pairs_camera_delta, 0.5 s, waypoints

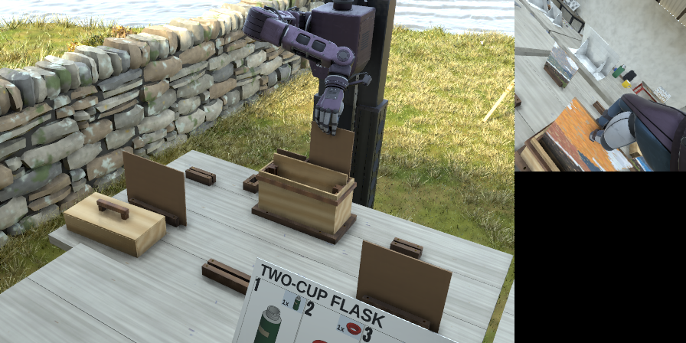R 208 -112 1424, -2 91 41, -38 37 -85, 0, tips 14 32 104, 18 43 106, 2 40 105, -10 38 102, -22 38 91. Base. Camera 893, 1 -87 -49

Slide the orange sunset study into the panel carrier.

position x=+0 y=+46 z=+26 thumb thumb_x=+2 thumb_y=+41 thumb_z=-28 index index_x=-4 index_y=-30 index_z=-19 middle middle_x=+3 middle_y=-10 middle_z=-6 ring ring_x=+1 ring_y=-6 ring_z=-3 little little_x=+0 little_y=+0 little_z=+1 | base forward=+0 left=-1 turn_left=+0.0
